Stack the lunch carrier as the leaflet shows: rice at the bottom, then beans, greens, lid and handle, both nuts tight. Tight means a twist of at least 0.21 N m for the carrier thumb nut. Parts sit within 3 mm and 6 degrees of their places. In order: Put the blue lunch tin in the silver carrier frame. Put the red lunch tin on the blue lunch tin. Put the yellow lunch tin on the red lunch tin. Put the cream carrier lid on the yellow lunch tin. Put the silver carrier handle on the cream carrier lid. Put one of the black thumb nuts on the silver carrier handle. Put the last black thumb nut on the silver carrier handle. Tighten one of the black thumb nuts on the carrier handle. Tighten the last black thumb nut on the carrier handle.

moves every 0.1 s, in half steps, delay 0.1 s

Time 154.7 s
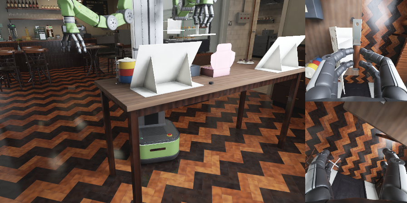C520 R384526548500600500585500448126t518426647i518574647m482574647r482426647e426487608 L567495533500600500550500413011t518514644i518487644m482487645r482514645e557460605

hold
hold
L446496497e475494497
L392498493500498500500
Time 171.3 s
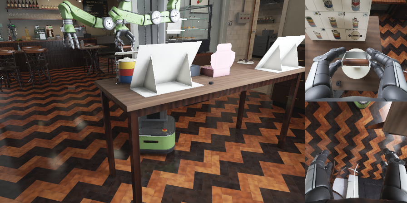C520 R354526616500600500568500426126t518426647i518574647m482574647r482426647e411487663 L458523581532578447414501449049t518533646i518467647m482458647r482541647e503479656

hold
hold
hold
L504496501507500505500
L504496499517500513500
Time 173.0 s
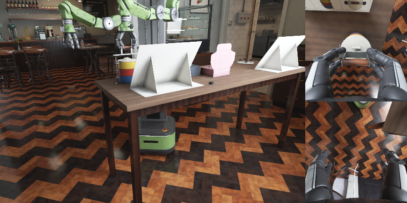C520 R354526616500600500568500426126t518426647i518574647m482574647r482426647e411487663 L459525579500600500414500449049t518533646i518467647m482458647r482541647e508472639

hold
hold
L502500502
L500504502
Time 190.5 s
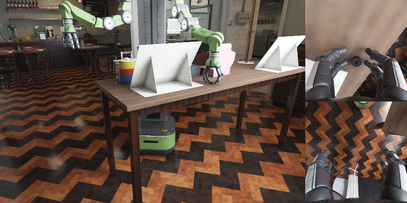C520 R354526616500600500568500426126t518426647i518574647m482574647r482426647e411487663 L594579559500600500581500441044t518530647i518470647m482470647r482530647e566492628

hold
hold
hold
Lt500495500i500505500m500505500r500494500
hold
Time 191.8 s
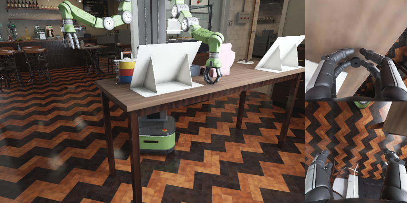C520 R354526616500600500568500426126t518426647i518574647m482574647r482426647e411487663 L595580560500600500581500441000t518508641i518497639m482480645r482519646e566492628

Lt500511505i500484507m500501501r500500501
Li500483508m500500502r500501501
L500482502500498500500
L501452504m500503501
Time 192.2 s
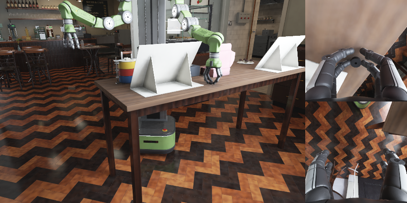C520 R354526616500600500568500426126t518426647i518574647m482574647r482426647e411487663 L595579560500600500581500441019t518518646i518483646m482478647r482521647e566492628

L499414504500492500500m500504500r500498500
L494386511500482500500m500504499
L490372519500474500500r500497500
L484370528502468500500m500504498
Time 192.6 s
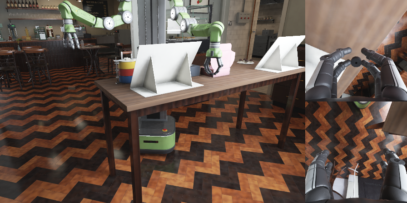C520 R354526616500600500568500426126t518426647i518574647m482574647r482426647e411487663 L594558561500600499587499450022t518519646i518481647m482480648r482521647e564494634

L476372538502464502500r500496499
L467378548502460502500r500495499
L459390564502456502500
L449404578502454502500m500504499r500495498
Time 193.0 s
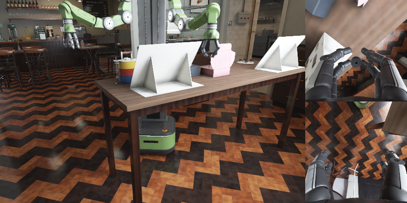C520 R354526616500600500568500426126t518426647i518574647m482574647r482426647e411487663 L589536569501600498596498472022t518519646i518481647m482480647r482521648e561492639

L440420581503448503500r500494498
L427434571503442503500
L411448550505440503500m500505498
L392460523504440501500r500494498
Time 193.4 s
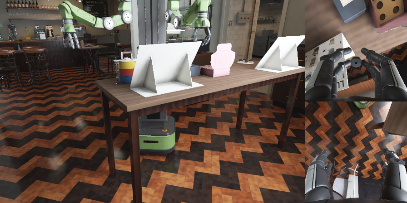C520 R354526617500600500568500426126t518426647i518574647m482574647r482426647e411487663 L573519585501600498599499514022t518519646i518481647m482480647r482520647e552486655

L378472496504444501500
L372482475502450502500
L375492460501458504500m500506499r500494498
L376496449500464502500
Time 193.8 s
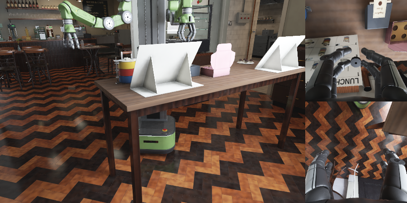C520 R354526616500600500568500426126t518426647i518574647m482574647r482426647e411487663 L551515583502600499589499545022t518519646i518481647m482480647r482520647e546481656

L381500442500470502500m500507498r500493498
L382502438500474502500
L395504441498480502500
L416504451498488502500m500507498
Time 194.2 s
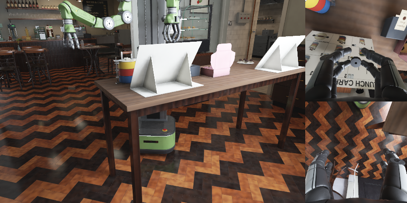C520 R354526616500600500568500426126t518426647i518574647m482574647r482426647e411487663 L524515570501600501577498563022t518519646i518481647m482480647r482520647e536480641

L446504469m500508498
L475500487
hold
Lm500508497r500492497
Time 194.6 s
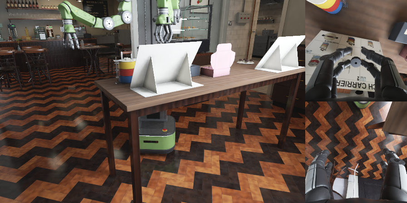C520 R354526616500600500568500426126t518426647i518574647m482574647r482426647e411487663 L517516566501600501576499565022t518519646i518481647m482480647r482520647e533481636

hold
L502500502498500500500m500509497
Le500460510
hold
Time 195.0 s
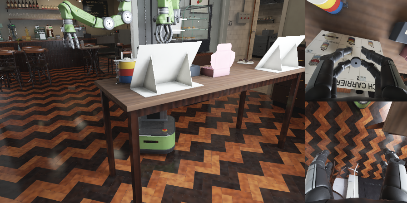C520 R354526616500600500568500426126t518426647i518574647m482574647r482426647e411487663 L517516566500600500576500565022t518519646i518481647m482480647r482520646e533481636

L502498502 B499499501
Lr500491498 B499497503
B498496504
L501498504m500510498 B498494505
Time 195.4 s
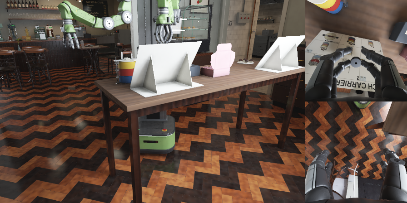C520 R354526616500600500568500427126t518426647i518574647m482574647r482426647e410487663 L517516566500600500576500565022t518519646i518481647m482480647r482520647e532481637

Lm500510497 B497493507
B497492508
Lm500510497 B497491509
Lr500490497 B497490509
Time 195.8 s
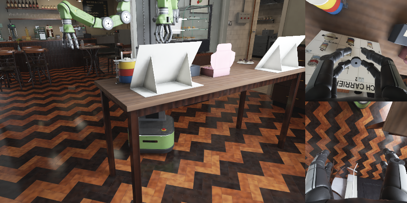C520 R352526614500600500570500428126t518426647i518574647m482574647r482426647e408487663 L517516568500600500574500567022t518519646i518481647m482480647r482520647e531481639

B497490510
B497490510
B497490511
Lm500510497r500489496 B496490510
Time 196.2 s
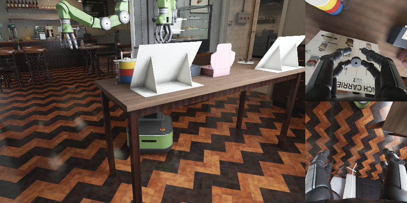C520 R351526612500600500571500430126t518426647i518574647m482574647r482426647e406487662 L517516570500600500573500569022t518519646i518481647m482480647r482520647e529481641

B496490510
B497491509
B498492508
B498493507
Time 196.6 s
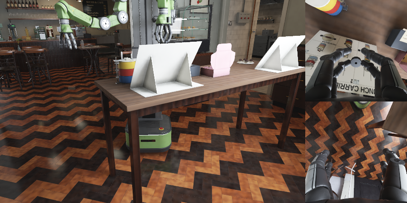C520 R350526610500600500574500432126t518426647i518574647m482574647r482426647e403487661 L516516573501600500570500571022t518519646i518481647m482480647r482520647e527481644

Lm500511496r500489496 B498494506
B498495505
hold
hold
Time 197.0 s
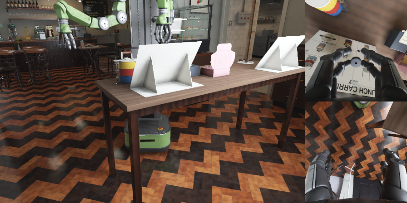C520 R349526608500600500575500433126t518426647i518574647m482574647r482426647e402487661 L516516574501600500569500572022t518519646i518481647m482480647r482520647e526481645

B500499501
Lr500488496 B499498502
Lm500512496 B499497503
B498495504
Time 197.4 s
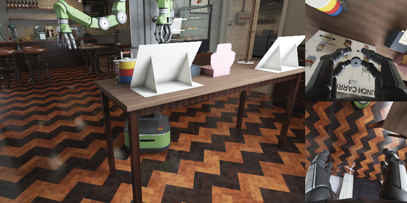C520 R350526608500600500575500434126t518426647i518574647m482574647r482426647e402487660 L517516574500600500569500572022t518519646i518481647m482480647r482520647e526481646

B498494506
B497492508
B497492509
B497491509
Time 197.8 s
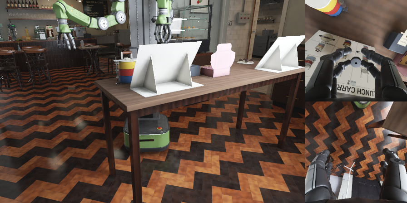C520 R348526607500600500576500435126t518426647i518574647m482574647r482426647e399487660 L516516576501600500568500574022t518519646i518481647m482480647r482520647e524481648

B497490509
B496489510
Lm500513496 B496489511
Lr500487496 B497490510
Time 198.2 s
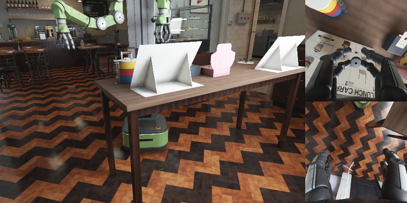C520 R348526604500600500578500437126t518426647i518574647m482574647r482426647e397487659 L516516578500600500566500575022t518519646i518481647m482480647r482520647e522481650

B497490510
B497491509
B497492509
B497493508
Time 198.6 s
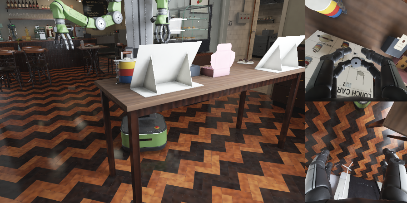C520 R346526602500600500580500439126t518426647i518574647m482574647r482426647e394487658 L516516580501600500563500577022t518519646i518481647m482480647r482520647e519481653

B497493507
B498494505
B499496503
hold
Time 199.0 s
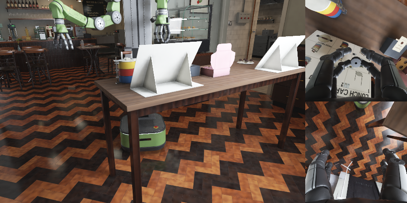C520 R346526601500600500581500441126t518426647i518574647m482574647r482426647e393487657 L515516582501600500562500578022t518519646i518481647m482480647r482520647e518481654

Lm500514496 B500499501
Lr500486496 B500499502
B499498503
Lm500514495 B498496504
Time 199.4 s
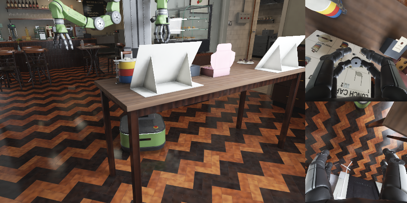C520 R346526600500600500581500441126t518426647i518574647m482574647r482426647e393487657 L516516582500600500562500579022t518519646i518481647m482481647r482520647e518481654

B498494505
B498493506
B497492507
B497491509
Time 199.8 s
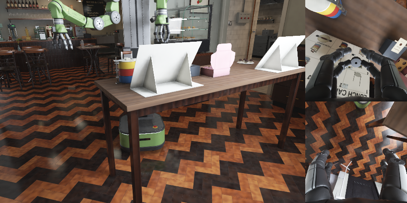C520 R345526599500600500582500442126t518426647i518574647m482574647r482426647e391487656 L515516584501600500561500580022t518519646i518481647m482481647r482520647e516481656

B497491510
Lr500485495 B497490510
B496490510
B496490510
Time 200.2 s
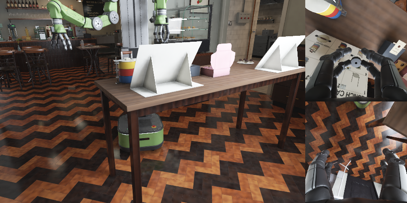C520 R345526596500600500583500445126t518426647i518574647m482574647r482426647e388487655 L515516586500600500558500581022t518519646i518481647m482481647r482520647e513481658

B496490510
Lm500514494r500485494 B497490510
B497491509
B497492508
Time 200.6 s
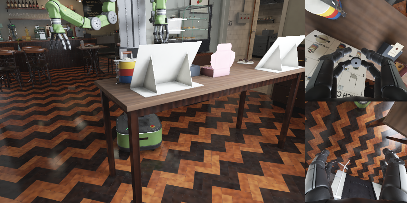C520 R344526594500600500585500447126t518426647i518574647m482574647r482426647e386487654 L514516588501600500556500583022t518519646i518481647m482480646r482519647e511481660

B498493507
B498494506
Lm500515495 B498495505
B499496504
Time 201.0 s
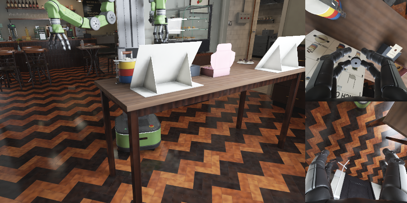C520 R343526592500600500586500449126t518426647i518574647m482574647r482426647e385487653 L514516589501600500555500584022t518519646i518481647m482480646r482519646e510481661

hold
hold
B499499501
B499497503
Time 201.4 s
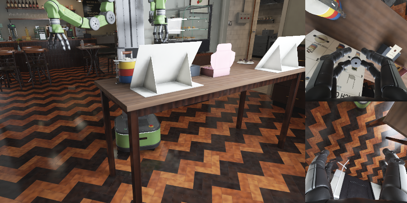C520 R343526591500600500586500449126t518426647i518574647m482574647r482426647e384487653 L514516590501600500554500584022t518519646i518481647m482480646r482519646e509481662

Lm500516495 B498495505
B498494506
B497493507
B497492508
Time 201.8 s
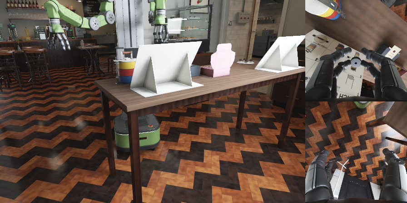C520 R343526590500600500587500450126t518426647i518574647m482574647r482426647e383487652 L513516591500600500553500585022t518519646i518481647m482480647r482519646e507481663

B497491509
B497490509
B497490510
Lr500485495 B496490510
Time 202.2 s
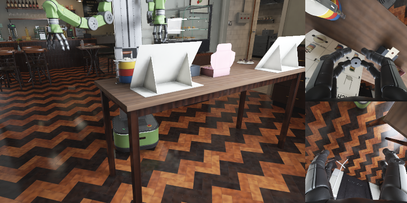C520 R342526588500600500588500453126t518426647i518574647m482574647r482426647e381487651 L513516593501600500550500586022t518519646i518481647m482480647r482519646e505481665

B496490511
Lm500517495 B496490510
B497490510
B497491508
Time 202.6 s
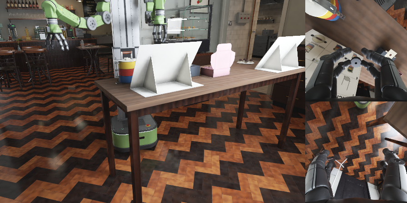C520 R342526586500600500589500455126t518426647i518574647m482574647r482426647e379487649 L512516595501600500548500588022t518519646i518481647m482481647r482519647e503481667

B497492508
Lm500517494 B498493506
B498494506
B499496504
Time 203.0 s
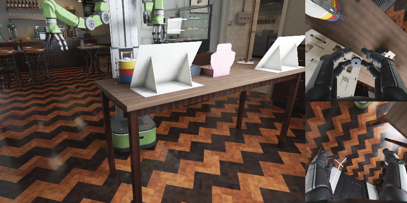C520 R341526583500600500590500457126t518426647i518574647m482574647r482426647e377487648 L511516597501600500546500589022t518519646i518481647m482481647r482519647e500481668

Lr500484494
Lm500517493
B499499501
B499498503
